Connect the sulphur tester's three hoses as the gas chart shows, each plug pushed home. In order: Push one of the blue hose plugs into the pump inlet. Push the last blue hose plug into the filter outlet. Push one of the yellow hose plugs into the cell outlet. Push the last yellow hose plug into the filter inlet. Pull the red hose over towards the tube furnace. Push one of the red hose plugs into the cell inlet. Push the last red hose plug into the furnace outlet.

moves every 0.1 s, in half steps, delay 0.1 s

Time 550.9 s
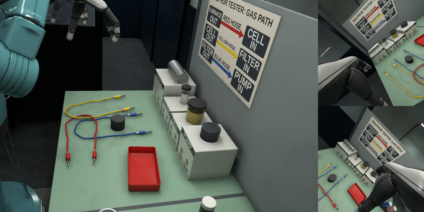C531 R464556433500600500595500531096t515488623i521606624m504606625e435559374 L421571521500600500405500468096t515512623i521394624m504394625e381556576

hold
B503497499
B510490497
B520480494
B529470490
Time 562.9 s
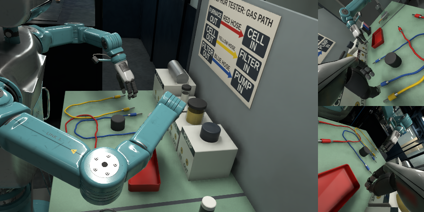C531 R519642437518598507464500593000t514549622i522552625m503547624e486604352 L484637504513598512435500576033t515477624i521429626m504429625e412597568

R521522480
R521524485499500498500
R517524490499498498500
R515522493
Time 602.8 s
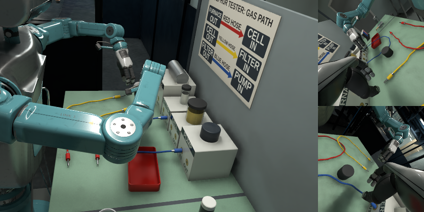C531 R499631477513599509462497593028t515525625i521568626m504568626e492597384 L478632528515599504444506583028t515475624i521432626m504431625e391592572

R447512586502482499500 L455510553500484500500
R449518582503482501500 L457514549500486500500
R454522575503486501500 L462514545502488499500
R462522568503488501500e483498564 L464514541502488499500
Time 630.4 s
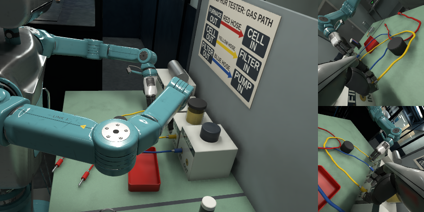C531 R527634449516599502485500599030t515524624i521569625m504569625e491591363 L511649498515599498479506598007t515468624i521446626m504444626e437609552

hold
hold
L504500502
L509500504
L514500503
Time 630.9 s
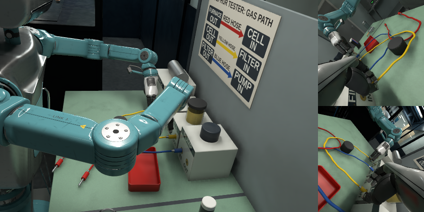C531 R527634449516599502485500599030t515524624i521569625m504569625e491591363 L511649498514599498479505598007t515468624i521446626m504444626e438609551

L515500502
L515500502
L513498502
L509498504
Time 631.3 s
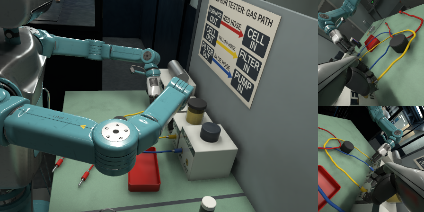C531 R527634449516599502485500599030t515524624i521569625m504569625e491591363 L514649499514599498480505598007t515468624i521446626m504444626e440609549

hold
hold
hold
L505500501t501484496i499511496m500505498
L508500502t502482494i499512495m500506497e502492496
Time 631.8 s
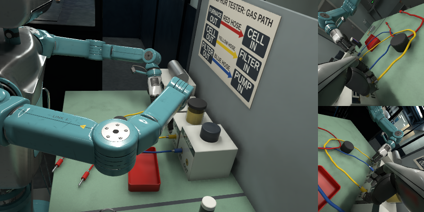C531 R527634449516599502485500599030t515524624i521569625m504569625e491591363 L515649499514599498480505598007t515468624i521446626m504444626e440609549

L514500503t502482494i499513495
L516500504
L516502504501498497500t501481494
L520502506
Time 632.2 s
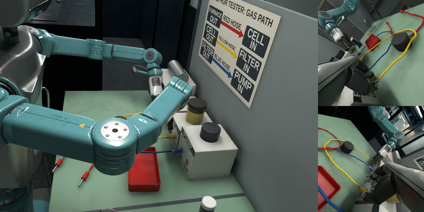C531 R527634449516599502485500599030t515524624i521569625m504569625e491591363 L516649499514599498480505598007t516467625i521446626m504445625e441608548

L521502508
L523502507
hold
hold
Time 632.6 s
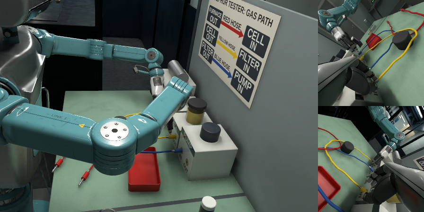C531 R527634449516599502485500599030t515524624i521569625m504569625e491591363 L518649500514599498479505598006t517467625i522446626m504445625e443607547

hold
hold
L512502504
L515502505
L518502506
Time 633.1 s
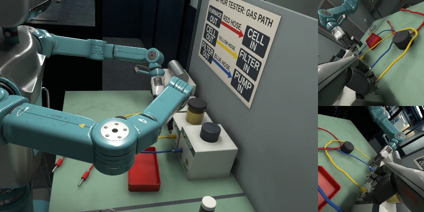C531 R527634449516599502485500599030t515524624i521569625m504569625e491591363 L518649500515599498479505598006t517467625i522446626m504445625e443607546

L518502506
L518502506
L520502506
hold
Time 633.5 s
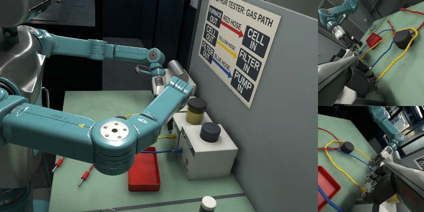C531 R527634449517599502485500599030t515524624i521569625m504569625e491591363 L519649500514599498480505598006t517467625i522446626m504445625e444607545

hold
L513502506
L509502504
L504502502
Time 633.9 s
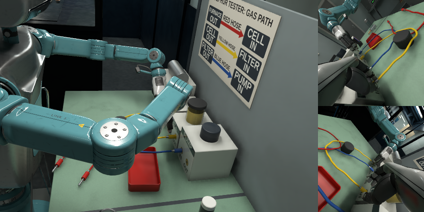C531 R527634449517599502485500599030t515524624i521569625m504569625e491591363 L519648500514599498480505598006t517467625i522446626m504445625e443607546

L498502501
L495502499
L493502497
Lt502484495i499512495
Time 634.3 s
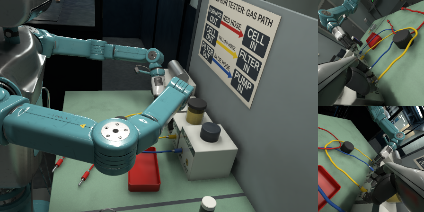C531 R527634449516599502485500599030t515524624i521569625m504569625e491591363 L518648500516599498479505598006t515467625i521446626m504445625e442608547

Lt501485496i499511496
Lt502483495i499512495m501506498
Lt502481494i498513495
Lt502480493i498514494m501507497
Lt502482494i499511496m500505498
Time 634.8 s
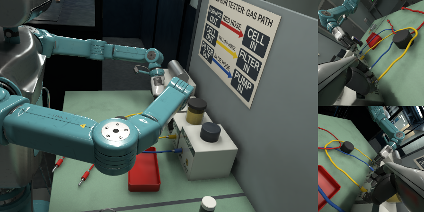C531 R527634449516599502485500599030t515524624i521569625m504569625e491591363 L518648500516599498479505598006t514467625i520447626m504445625e442608547

Lt502492497i501500499m500497499
Lt501503499i501489499m500489500
Lt501507499i500486500m500488500
Lt501508500i500486500m500490501
Li500493500
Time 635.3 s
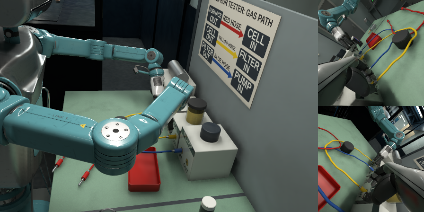C531 R527634449516599502485500599030t515524624i521569625m504569625e491591363 L518649500515599498479505598021t515472624i521436626m504435625e442608547

Lt500502500m500498500
hold
hold
hold
R501496497 L498482501
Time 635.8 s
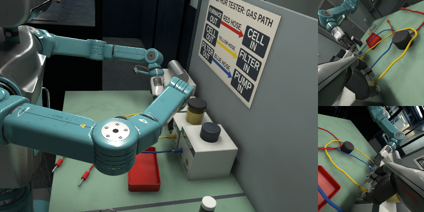C531 R527634449516599502485500599030t515524624i521569625m504569625e491591363 L518649500515599498479505598028t515475624i521431625m504432625e442608547

R500490493 L497464499
R499486491 L497456499
R499484491 L496460498
R498484489498502501500 L493468497500502500500
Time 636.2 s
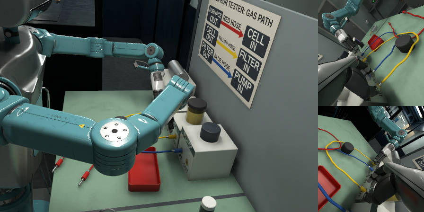C531 R527632447516599502485500599030t515524624i521569625m504569625e490590362 L517641499516599498479505598028t515475624i521431625m504432625e442605548

R500482488 L490478495500504500500
R502480487 L486482492500508500500
R501480486 L484482489498514501500
R500480484 L479482485498520501500e504488500
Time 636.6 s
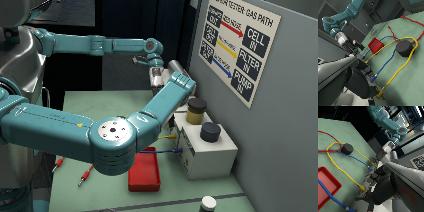C531 R527628445516599502486501599030t515524624i521569625m504569625e490588360 L514637498515599497485505599028t515475624i521431625m504432625e442603549

R500478484500502500500 L476484480500524500500
R500476484 L471486476500528500500
R501478483e496484486 L471486471500532500500
R502478480 L470488469500536500500
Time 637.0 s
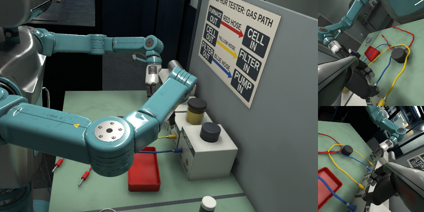C531 R527623441516599502487500599030t515524624i521569625m504569625e489586357 L509633493515599494504506600028t515475624i521431625m504432625e443602548

R502478480500502500500 L469490468500538500500
R501476478 L468492466500538500500
R501476478 L468496466500538500500
R501478478 L469498465500536500500
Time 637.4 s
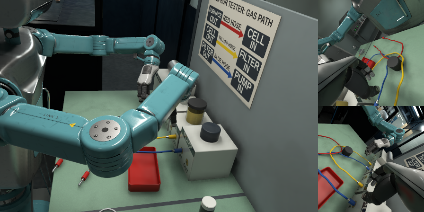C531 R528618437516599502488500599030t515524624i521569625m504569625e488584354 L502632486513599490531505595028t515475624i521431625m504432625e447602544

R501480478 L472500466498534501500e515496479
R500480477501502502500 L472502466499532503500
R500480477 L473502467500532500500
R503480475500502500500 L474504465500532500500
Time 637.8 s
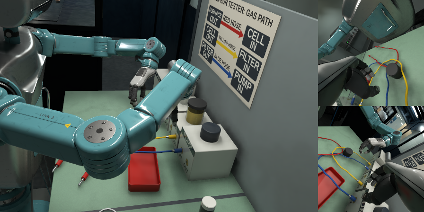C531 R528614432516599502489500599030t515524624i521569625m504569625e487582351 L496632478510599487553506584028t515475624i521431625m504432625e450602540

R503480475 L475504463500530500500
R503480475 L475504463500530500500
R503482475500502500500 L475504463500532500500
R503482475 L476506461500532500500
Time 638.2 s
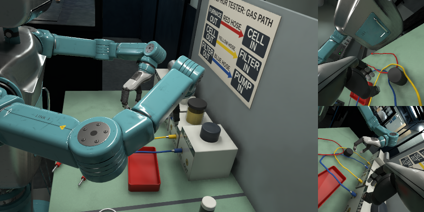C531 R528610427516599502490500599030t515524624i521569625m504569625e485581348 L491633471507599485571506570028t515475624i521431625m504432625e454603534

R502484473 L476508461500530500500
R502484473 L476508461500530500500
R503484475500502500500 L478508460500530500500
R503486475 L481510460500528500500e517496462
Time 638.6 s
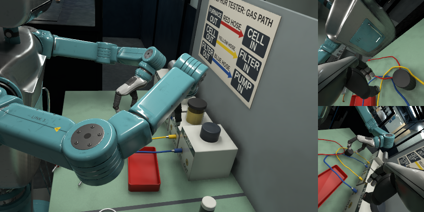C531 R529607421516599502490500600030t515524624i521569625m504569625e484580345 L486634462504599484585505553028t515475624i521431625m504432625e457604526

R503486475 L482510462500526500500e514486466
R503486475 L482510462500526500500e515480467
R502488476 L482512462500526500500e515480467
R503492475498502501500 L484516463500524500500e514482466
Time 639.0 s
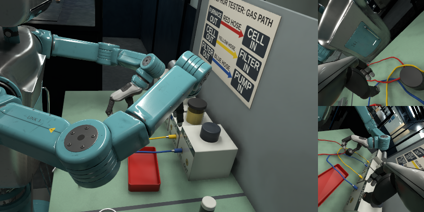C531 R530604416516599502491500600030t515524624i521569625m504569625e482579342 L481637454500599484593505536028t515475624i521431625m504432625e460600519

R503490477 L485514464500524500500
R502490480 L485512467500522500500
R503492482 L486514469500520500500
R503494482 L488514472500518500500
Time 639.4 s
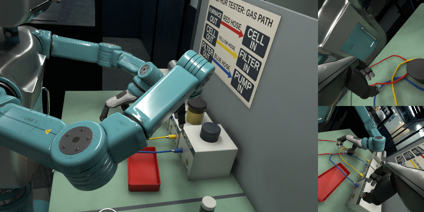C531 R530602411516599501492500600030t515524624i521569625m504569625e481579341 L478640447498599484598505520028t515475624i521431625m504432625e463600511

R503494482500502500500 L488512472500518500500
R502494485 L489512474499516498500e504494472
R502494487 L492510479499512498500
R500496493 L497506488500506500500
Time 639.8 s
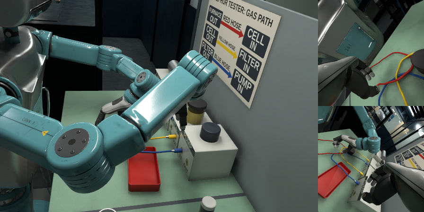C531 R531601408516599501492500600030t515524624i521569625m504569625e480578339 L476642442497599484599505509028t515475624i521431625m504432625e463599505

hold
hold
hold
B498500496
B495500483
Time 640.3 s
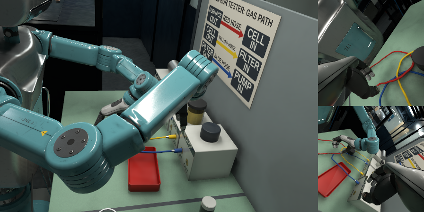C531 R531601408516599501493500600030t515524624i521569625m504569625e479578338 L476642441496599484600505508028t515475624i521431625m504432625e464599503

B491500466
B488500450
B485500440
B484501437
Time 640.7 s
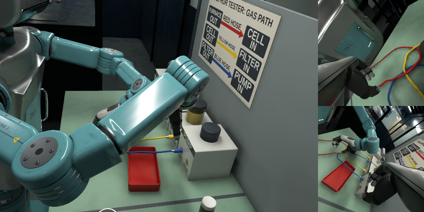C531 R523601389516599499504500600030t515524624i521569625m504569625e461578325 L472642429494599485600505496028t515475624i521431625m504432625e468599490

B484501440
B486500448
B490500461
R502502499500500500500 B495500479
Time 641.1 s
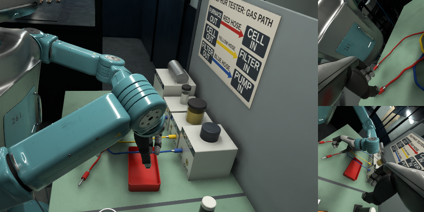C531 R506601364515599497521500598030t515524624i521569625m504569625e437578312 L464642412492599486598505479028t515475624i521431625m504432625e470599474

hold
hold
R501500502
hold
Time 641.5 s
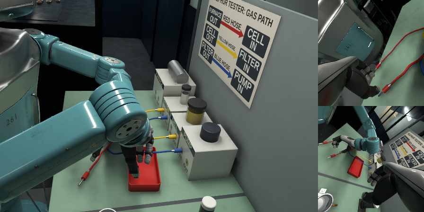C531 R505601362515599496523500597030t515524624i521569625m504569625e435579311 L463642410491599486597505477028t515475624i521431625m504432625e470599474

hold
hold
L501510502
L503522501500502500500e500500500
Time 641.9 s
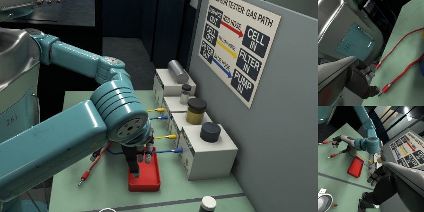C531 R505601362515599496523500597030t515524624i521569625m504569625e435579311 L463643410491599486597505477028t515475624i521431625m504432625e470600474

L503532501e501496497
L504534500500502500500
L503538501
L501542502
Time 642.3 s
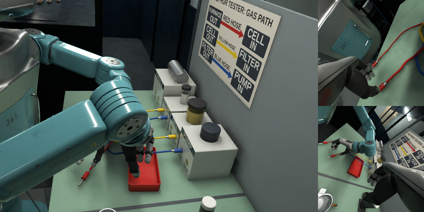C531 R505601362515599496523500597030t515524624i521569625m504569625e435579311 L464650410491599486597505476028t515475624i521431625m504432625e470601473

L500540500
L500538500
L500532500
L500526500
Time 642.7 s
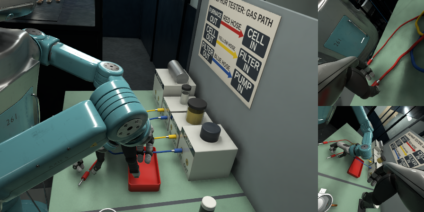C531 R505601362515599496523500597030t515524624i521569625m504569625e435579311 L464658410491599486597506476028t515475624i521431625m504432625e468605472

L500514500
L500506500
Lt500500501
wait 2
Lt500496500i500505500m500505500
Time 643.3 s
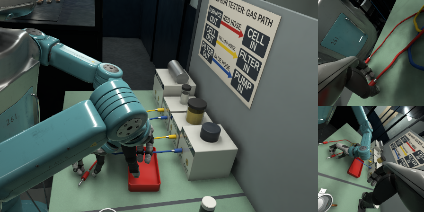C531 R505601362515599496523500597030t515524624i521569625m504569625e435579311 L464659410492599486597505476027t515474624i521431625m504432625e468606472

Lt500495500
Lt500495500i500505500m500505500
Lt500495500i500505500m500505500
Lt500494500i500505500m500505500
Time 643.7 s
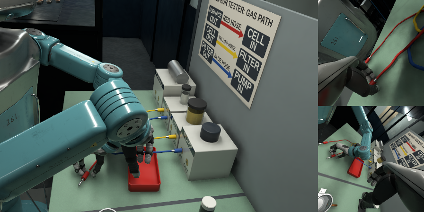C531 R505601362515599496523500597030t515524624i521569625m504569625e435579311 L464659410492599486597505476018t514471625i521438625m504438625e468606472

Lt501494500i500505500m500505500
Lt501493500i500505500m500505500
Lt501493499i500505500m500501500
Lt501498499i500506500
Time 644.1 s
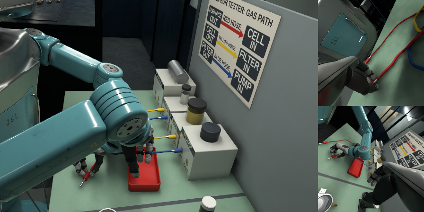C531 R505601362515599496523500597030t515524624i521569625m504569625e435579311 L464659410492599486597505476010t514468625i521443626m504442626e468606472

Lt501493498i500502499m500502499
Lt502489497i500505497m500505498
Lt502484496i499507497m500506498
Lt502484495i499507497
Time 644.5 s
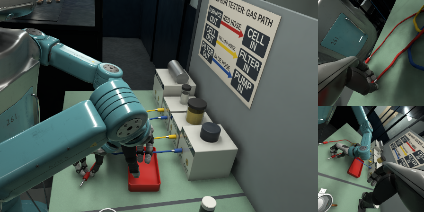C531 R505601362515599496523500597030t515524624i521569625m504569625e435579311 L464659410492599486597505476008t514467625i521444625m504442625e468606472

L498502501
L498496501i500508497e502490499
L498488501t502486496
L501478502
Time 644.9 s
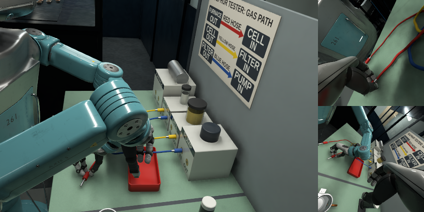C531 R505601362515599496523500597030t515524624i521569625m504569625e435578311 L464658410491599486597505476007t514466625i521443625m504442626e469605473

L502472503
L502470503
L501470502
L501474502
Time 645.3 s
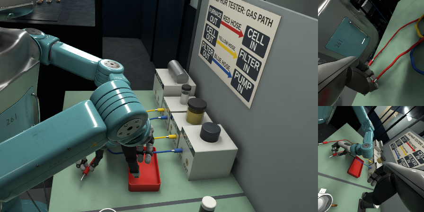C531 R505601362515599496523500597030t515524624i521569625m504569625e435578311 L464653411491599486597505476008t515466625i521443625m504442626e469602473

L503480501
hold
L500496500
hold
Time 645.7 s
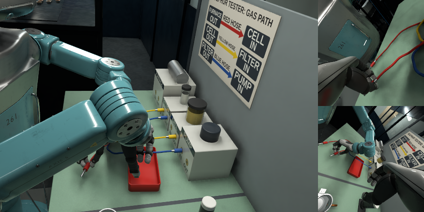C531 R505601362515599496523500597030t515524624i521569625m504569625e435578311 L464650411491599486597505476008t515466625i521443625m504442626e470601474

hold
hold
L507486503500496500500
L515470505500490500500
L521458511500484500500
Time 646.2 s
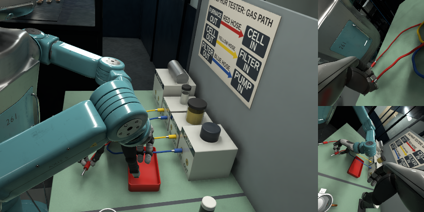C531 R505601362515599496523500597030t515524624i521569625m504569625e435578311 L466647412492599486598505479008t515466625i521443625m504442626e470599475

L524452513500480500500
L528448516500478500500e509468530
L529446517500476500500
L531448521500476500500
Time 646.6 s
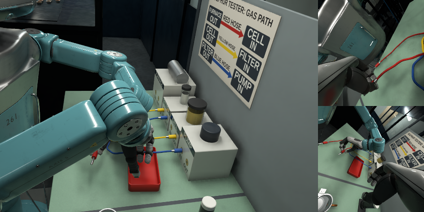C531 R505601362515599496523500597030t515524624i521569625m504569625e435579311 L471636415494599485600505495007t515466625i521443625m504442626e472594481

L532450525500474500500
L532452530500472500500
L531452532500472500500
L531452535501472502500
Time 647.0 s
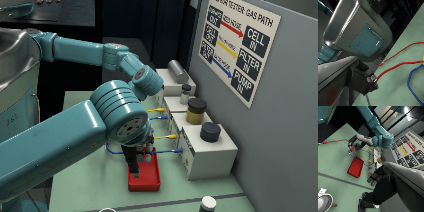C531 R505601362515599496523500597030t515524624i521569625m504569625e435579311 L478626421497599484599505514007t515466625i521444625m504442626e472589489

L529454536501472502500e499474545
L527460537500472500500
L526464538500472500500
L524468539500474500500
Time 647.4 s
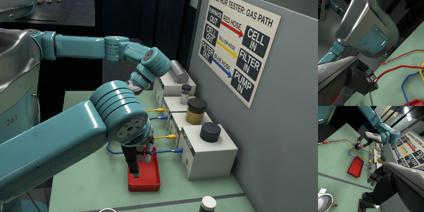C531 R505601362515599496523500597030t515524624i521569625m504569625e435579311 L484617428500599484594505534007t515466625i521444625m504442626e472585499

L521470539500476500500
L518476538500478500500
L517480536500480500500
L514484531500484500500e489488532
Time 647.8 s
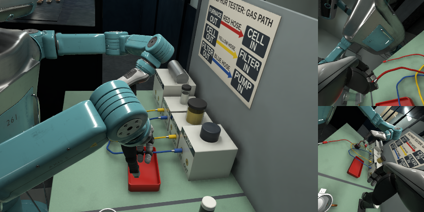C531 R505601362515599496523500597030t515524624i521569625m504569625e435579311 L488612436503599484587505549007t515466625i521444625m504442626e470583507

L511488526500486500500
L507494515
hold
hold
